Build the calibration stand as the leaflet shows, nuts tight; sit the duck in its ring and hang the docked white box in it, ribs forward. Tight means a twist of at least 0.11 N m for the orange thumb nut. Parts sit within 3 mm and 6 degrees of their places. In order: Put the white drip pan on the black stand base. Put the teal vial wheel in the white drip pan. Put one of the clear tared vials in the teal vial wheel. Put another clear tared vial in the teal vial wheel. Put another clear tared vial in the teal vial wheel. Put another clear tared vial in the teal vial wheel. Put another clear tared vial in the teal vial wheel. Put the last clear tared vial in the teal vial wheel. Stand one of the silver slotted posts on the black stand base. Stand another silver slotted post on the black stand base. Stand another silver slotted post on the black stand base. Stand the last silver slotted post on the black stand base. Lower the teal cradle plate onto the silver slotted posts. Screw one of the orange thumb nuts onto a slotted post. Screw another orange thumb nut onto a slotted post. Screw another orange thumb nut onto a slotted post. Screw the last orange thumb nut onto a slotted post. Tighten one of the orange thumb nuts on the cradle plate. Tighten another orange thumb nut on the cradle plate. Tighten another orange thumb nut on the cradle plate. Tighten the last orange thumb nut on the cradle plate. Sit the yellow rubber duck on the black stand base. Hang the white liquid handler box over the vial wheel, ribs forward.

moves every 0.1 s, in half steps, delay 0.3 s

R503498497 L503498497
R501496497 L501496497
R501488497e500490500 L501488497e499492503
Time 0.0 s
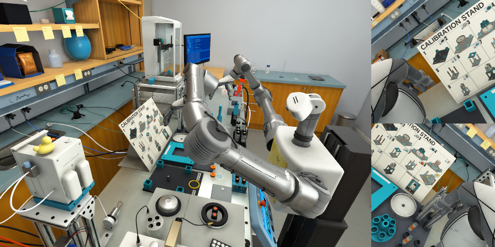C527 R559604544500600500401500516104t509490633i525612635m507613635r489613631e638612571 L498605454500600500598500482104t509510633i525388635m506387635r489387631e518571363

R503476497e500478500 L501478497e499480503
R503466497e500468500 L503466497e499468503
R503458497e500460500 L503458497e499462503
R503448497e500452500 L503448497e500456504
R503440497e499444498 L503442497e502452506
R501446497e499448498 L503446497e501454504
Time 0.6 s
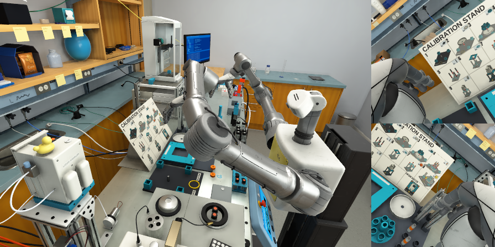C527 R559600544500600500401500516104t509490633i525612635m507613635r489613631e638608571 L498601454500600500598499482104t509510633i525388635m506387635r489387631e518567363

R501452497e500454500 L503454497e500458504
R501456497e500458500 L501456497e497460503
R503454497e500456500 L501454497e499458503
R503456497e500458500 L501456497e499458503
R503454497e500456500 L503456497e499458503
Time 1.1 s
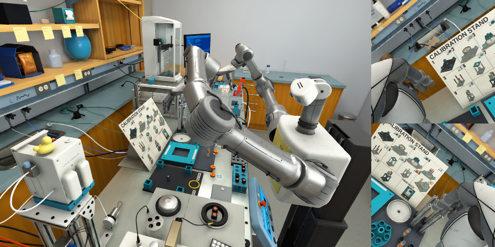C527 R559587544500600500401500516104t509490633i525612635m507613635r489613631e638596571 L498588454500600500598500482104t509510633i525388635m506387635r489387631e518555364

R503452497e500454500 L503454497e500458504
R500454496e500456500 L503456497e500460504
R501458497e500460500 L503458497e499462503
R501460497e500462500 L503460497e497462503
R503458497e500460500 L501458497e497460503
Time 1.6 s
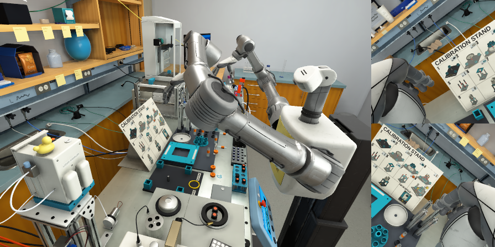C527 R559576544500600500401500516104t509490633i525612635m507613635r489613631e638584571 L498577454500600500598500482104t509510633i525388635m506387635r489387631e518544364

R503452497e500454500 L501452497e500456504
R503452497e500454500 L503452497e500456504
R503452497e500454500 L503452497e499456503
R503454497e500456500 L503456497e499458503
R503454497e500456500 L503456497e499460503
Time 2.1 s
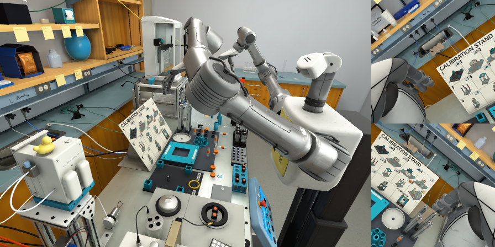C527 R559565544500600500401500516104t509490633i525612635m507613635r489613631e638573571 L497566454501600500598499482104t509510633i525388635m506387635r489387631e518533364

R502456495e500458500 L503456497e499460503
R502456495e500458500 L503456497e499460503
R503462497e500462500 L503462497e497462503
R501470497e501470502 L503470497e494468502
R501482497e501482502 L501482497e496480501
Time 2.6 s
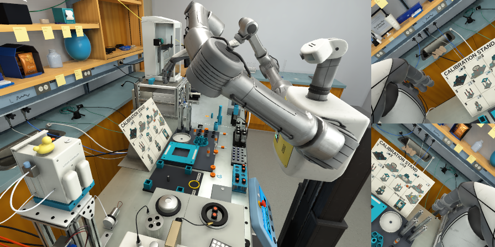C527 R559554544500600500401500516104t509490633i525612635m507613635r489613631e638562571 L498555454500600500598500482104t509510633i525388635m506387635r489387631e518522364

hold
hold
R503496497
hold
hold
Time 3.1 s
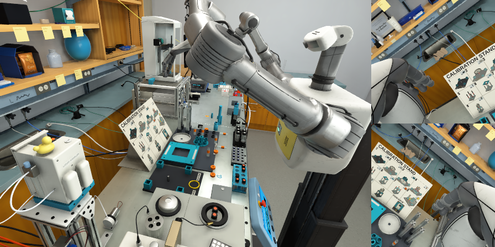C527 R559548544500600500401500516104t509490633i525612635m507613635r489613631e638556571 L498549454500600500598499482104t509510633i525388635m506387635r489387631e518515363

B499498501
B495491504
B488479510
B480466516
B474455520
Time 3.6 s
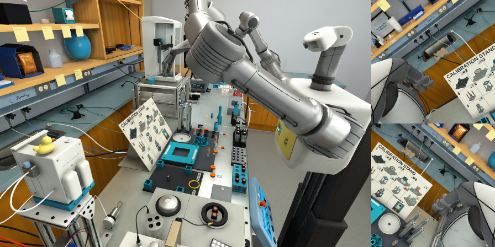C527 R559548544500600500401500516104t509490633i525612635m507613635r489613631e638556571 L498549454500600500598499482104t509510633i525388635m506387635r489387631e518515364

L514494510 B472449522
B471448523
B473453522
B478461518
B485473513
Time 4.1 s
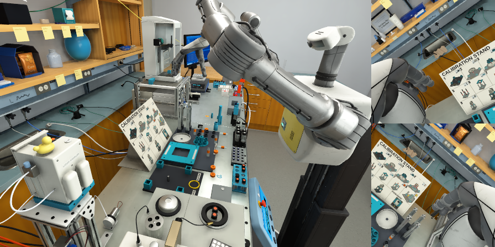C527 R565547555500600500401500511104t509490633i525612635m507613635r489613631e642557587 L509549462500600500599500488104t509510633i525388635m506387635r489387631e534514373

B492486506
hold
hold
hold
hold
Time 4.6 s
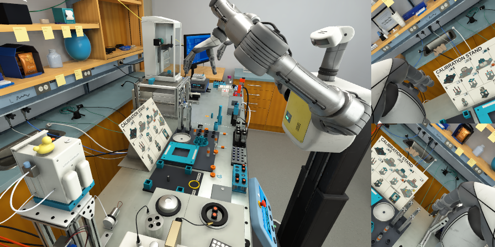C527 R570548568500600500400500505104t509490633i525612635m507613635r489613631e645555603 L519549471500600500600500493104t509510633i525388635m506387635r489387631e549515382

hold
hold
hold
hold
hold
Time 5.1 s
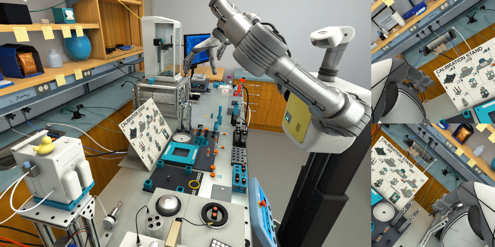C527 R570548567500600500400500505104t509490633i525612635m507613635r489613631e646556603 L519549471500600500600500493104t509510633i525388635m506387635r489387631e549515383

L504500499502500500500
L510502506505500497500
L518508514510502491500e496508499
R504498499 L526512520517504485500e495512495
L534516527525504477500e492518492
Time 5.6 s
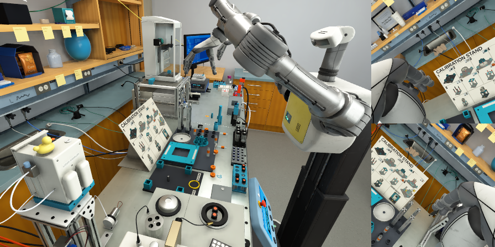C527 R569548567500600500400500505104t509490633i525612635m507613635r489613631e646556603 L519549471501600500600499493104t509510633i525388635m506387635r489387631e549515383

L543516530532502471500e488524486
L551512539540500463500e486528485
L561506544546498453500e485534481
L568494549550494444500e484538479
L572476548556488436500e483544475
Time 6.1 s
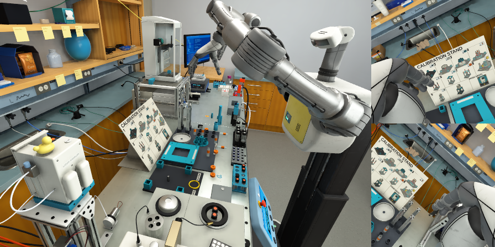C527 R570548568500600500400500505104t509490633i525612635m507613635r489613631e646556603 L527552478516597517598485490104t509510633i525388635m506387635r489387631e548518381

L568456547560484427500e482550471
L557436539561478414500e483556467
L538416529562472404500e484558469
L513398519562466394500e485562467
L477388506559462384500e488564462
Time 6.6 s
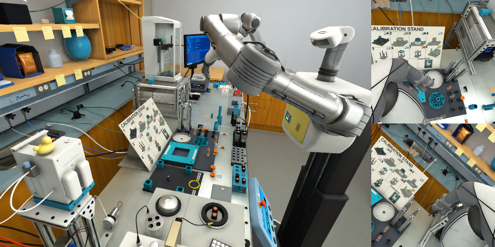C527 R570548568500600500400500505104t509490633i525612635m507613635r489613631e646556603 L545548493554562557582446481104t509510633i525388635m506387635r489387631e544527375

L437390489555458375500e490568461
L396402471550454365500e492574461
L360426451546452363500e497570457
L332458431543454359500e502564458
L319492414538454358500e507560453
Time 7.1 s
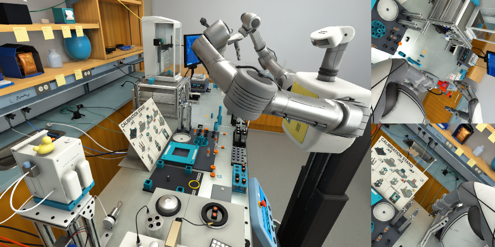C527 R570548567500600500400500505104t509490633i525612635m507613635r489613631e646556603 L544518500546470584517410459104t509510633i525388635m506387635r489387631e542540366

L322524399535456361500e511550454
L338546388533460370500e516542450
L359562383531464377500
L385574381526466384500
L412578382526470390500e527508450
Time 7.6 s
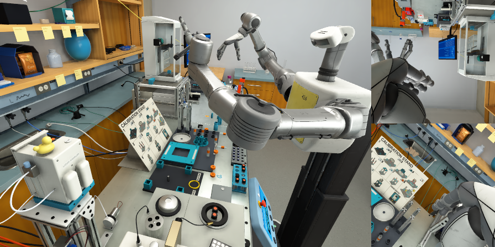C527 R570548567500600500400500505104t509490633i525612635m507613635r489613631e646556603 L497508482449445566450456425104t509510633i525388635m506387635r489387631e543553353

L438582388525472397500e528510449
L465588395522476400500e529504453
L487588406519480404500e533498452
L508586418518484409500e531492459
L522580424515484414500e531490461
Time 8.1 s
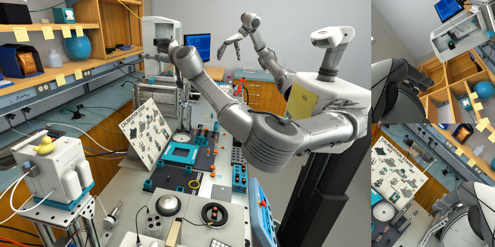C527 R570548567500600500400500505104t509490633i525612635m507613635r489613631e646556603 L467530452409511540464526410104t509510633i525388635m506387635r489387631e550557340

L536572429510484419500
L548562430507482422500
L555548424502480425500
L553532416495476433500
L547516416490476445500
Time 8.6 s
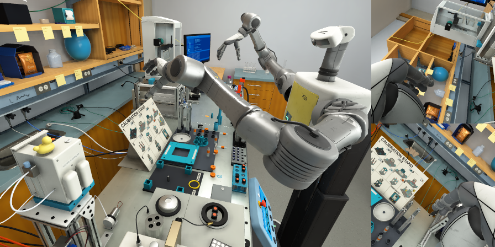C527 R570548567500600500400500505104t509490633i525612635m507613635r489613631e646556603 L470555431437570534511551414104t509510633i525388635m506387635r489387631e559556328

L536504423487476458500
L526496432488478468500e522464490
L521490443490482476500e519468493
L516490457492486484500
L512494472493490489500
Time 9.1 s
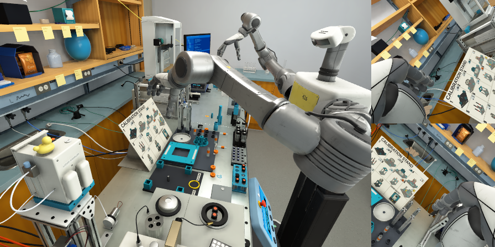C527 R570548567500600500400500505104t509490633i525612635m507613635r489613631e646556603 L483565411476595522551532420104t509510633i525388635m506387635r489387631e569548320

L507496486
hold
hold
hold
L503498497
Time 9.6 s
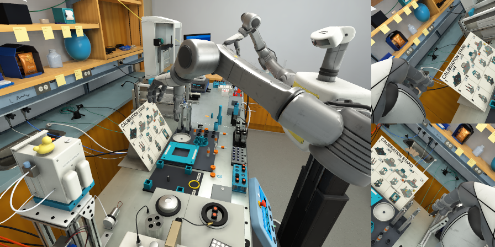C527 R570548567500600500400500505104t509490633i525612635m507613635r489613631e646556603 L487564401488598515564519425104t509510633i525388635m506387635r489387631e572543318

hold
L505496497
L507496496
L505498497
hold
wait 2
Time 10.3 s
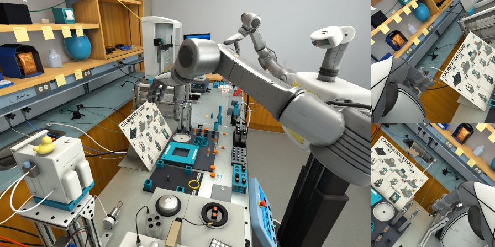C527 R570548567500600500400500505104t509490633i525612635m507613635r489613631e646556603 L488563400488598514563519425104t509510633i525388635m506387635r489387631e573543318

R501500496498500500500
R499500490496502499500
R496504483490502501500
R491506473482504501500
R486510462473508499500e490504501
R482510453466510496500e488504501
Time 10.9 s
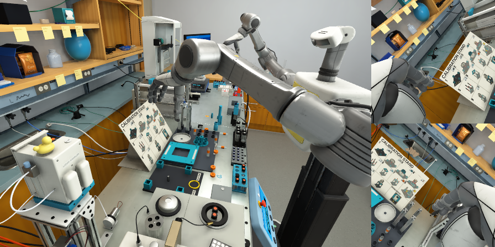C527 R569548566501600498400501506104t509490633i525612635m507613635r489613631e646556603 L488563400488598514563519425104t509510633i525388635m506387635r489387631e573543318

R477510444457512494500e486508502
R475510434450514492500e484506500
R475508426443518488500e482508501
R474504420435522481500e480510501
R473498418430526475500e478512502
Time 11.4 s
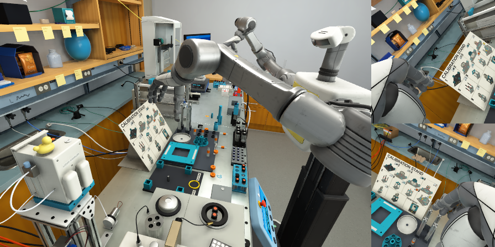C527 R564551554502595469401507513104t509490633i525612635m506613635r489613631e643557603 L488564400488598514563519425104t509510633i525388635m506387635r489387631e573543318

R471492417422530468500e473518501
R467486418417534459500e473516501
R462482423412538446500e471518501
R456480431410542436500e468514498
R448480441409544426500e467518498
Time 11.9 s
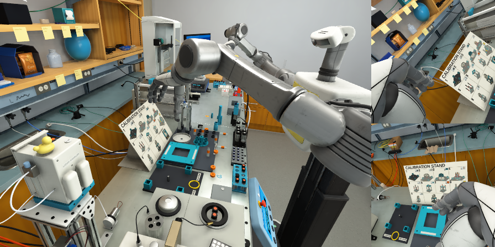C527 R556550532507560420410539521104t509490633i525612635m506613635r489613631e638559603 L488564400488598514563519425104t509510633i525388635m506387635r489387631e573543318

R438484452410546415500e469514500
R427492465409546403500e464510497
R419504475409548395500e466508496
R414516487409548387500e466512496
R410518496410548382500e466506496
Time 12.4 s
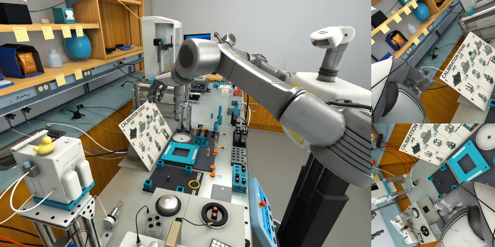C527 R542543516485487402460591494104t509490633i525612635m506613635r489613631e631562603 L488563400488598514563519425104t509510633i525388635m506387635r489387631e573543318

R408510505405546380500e466496494
R408500513402548381500e463492491
R405500524395550380500e465492492
R404506535396556384500e462484489
R407524542405558392500e462484489
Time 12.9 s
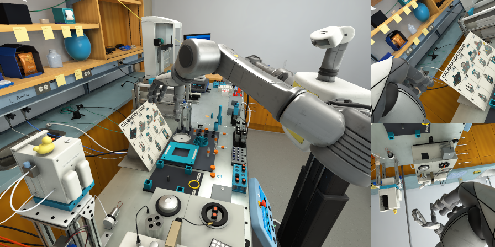C527 R516545515422470445531558424104t509490633i525612635m506613635r489613631e622563602 L488564400488598514563519425104t509510633i525388635m506387635r489387631e573543318

R422540542418560405500
R438558540431558414500
R459572535442556418500e468486489
R479580530449556420500e468484487
R498586523456554424500e470482487
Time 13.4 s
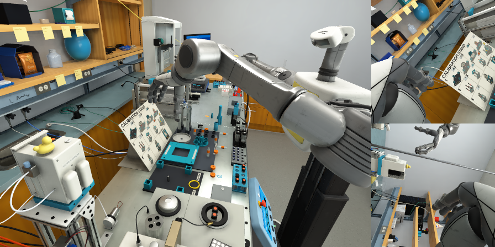C527 R492553526406534493493461408104t509490633i525612635m506613635r489613631e614558600 L488564400488598514563519425104t509510633i525388635m506387635r489387631e573543318

R513584519464552431500e472480487
R524580514471548435500e474480488
R535574510477544440500e474484488
R541566508482540447500e476484487
R543554506488534453500e479486489
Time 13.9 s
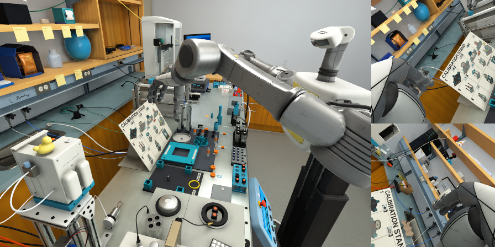C527 R489576534447585503427457447104t509490633i525612635m506613635r489613631e607554597 L488564400488598514563519425104t509510633i525388635m506387635r489387631e573543318

R541542506492530461500e481486488
R538534503496524466500
R532526502497520474500
R525516502499514482500
R517508502499508490500
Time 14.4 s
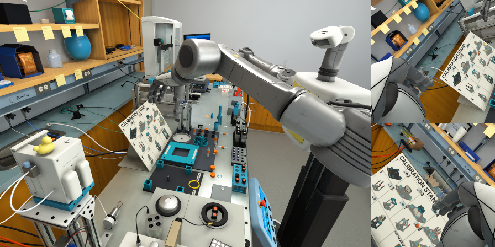C527 R500592536488599500403488479104t509490633i525612635m506613635r489613631e604549595 L488564400488598514563519425104t509510633i525388635m506387635r489387631e573543318

hold
hold
hold
hold
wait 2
R504496499
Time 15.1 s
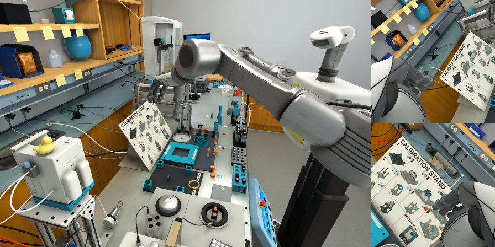C527 R505596536500600500401500487104t509490633i525612635m506613635r489613631e602548594 L488564400488598514563519425104t509510633i525388635m506387635r489387631e573543318

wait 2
R504498501
hold
Ri500501500
Rt499494498i500508496m500504498r500501499
Rt498483492i500518490m500514492r500509495
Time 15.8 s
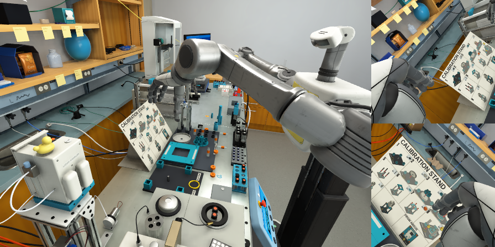C527 R505595536500600500401500487104t509490633i525612635m506613635r489613631e603548594 L488564400488598514563519425104t509510633i525388635m506387635r489387631e573543318

Rt497477487i500526481m500519487r500520487
Rt498478485i500524480m500523481r500521485
Rt499487489i500513485r500518485
Rm500509491r500509492
Rr500506494
hold
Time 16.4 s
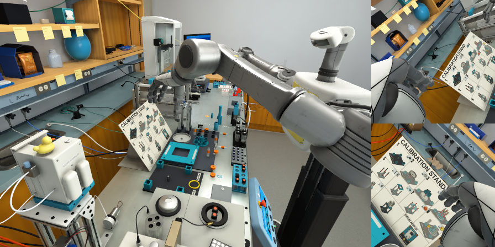C527 R505595536500600500401500487104t506469623i525637619m507633621r489632619e603548594 L488564400488598514563519425104t509510633i525388635m506387635r489387631e573543318

R500506498t500501500i500497503m500497503r500496504 L499502494
R496528499t501505504i500493507m500494507r500491508 L486510477502504501500
R490556501t501508507i500490509m500491509r500488510 L472528462502510501500
R485584500t501508508i500494505m500492507r500495505e476536496 L461554450502514501500
R484602500t500503502i500494504m500494504r500496503 L455574443502516501500
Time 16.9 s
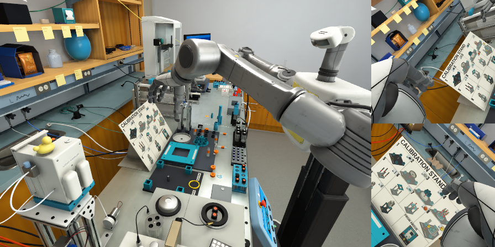C527 R505596536500600500401500487104t506461615i525642613m507642613r489641610e602548594 L487564400488598514563519425104t509510633i525388635m506387635r489387631e573543318

R485608500500500500500t500501502i500496503m500496503 L455578437505516503500
R488610501t500503503i500499500m500499500 L460574434505516503500
R493608504t499511506i500496502m500497501 L467570434503516503500
R496608509t500501500i500499501m500499501 L477564444503514503500
R498610509t499503501m500499501e483562492 L489560464502510501500e487532507
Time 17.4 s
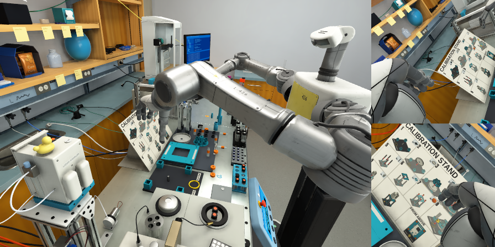C527 R501617537500600500401500487104t506469622i525630623m507630623r489630620e598558594 L477578388488598519554522419104t509510633i525388635m506387635r489387631e571552317

R499610504t498513505i500494502m500497501 L496546484502506501500
R501606504t500498499i500500501m500501500 L501524496
R502598501500502500500t498499500i500499501m500500501
R502578500t499490495i500504498m500502500
R500552500t500496497i500502499
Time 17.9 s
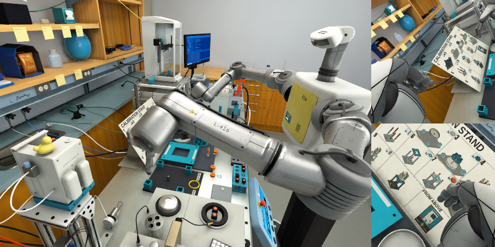C527 R499646538500600500401500487104t507479628i525627624m507628625r489630620e595574592 L471594376489597523544526414104t509510633i525388635m506387635r489387631e569561317

R500524500
R502506500
Rt500498499
hold
hold
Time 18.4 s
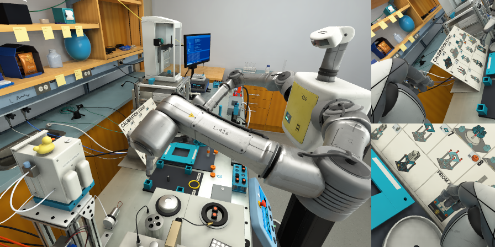C527 R498663538501600500401501488104t507475626i525629624m507629625r489630620e593586590 L471595376489597523544526414104t509510633i525388635m506387635r489387631e569562317

hold
L501498504
hold
L503498503
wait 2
R504514501
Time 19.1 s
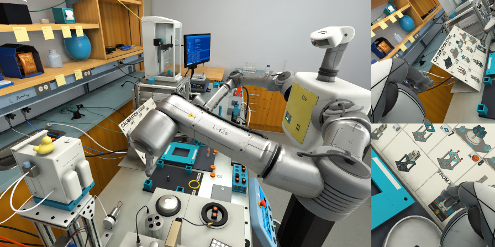C527 R498663538501600500401501488104t507475626i525629624m507629625r489630620e593586590 L471595376489597523544526414104t509510633i525388635m506387635r489387631e569562317

R507532502
R507544502
R504542501
R504538501e493524489
R504534501e494518491
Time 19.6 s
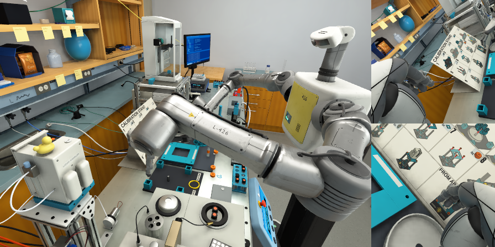C527 R499667538501600500401501488104t507475626i525629624m507629625r489630620e594588590 L471595376489597523544526414104t509510633i525388635m506387635r489387631e569562317

R504520501
hold
hold
hold
R502498500t500501500i500498502m500498502r500499501
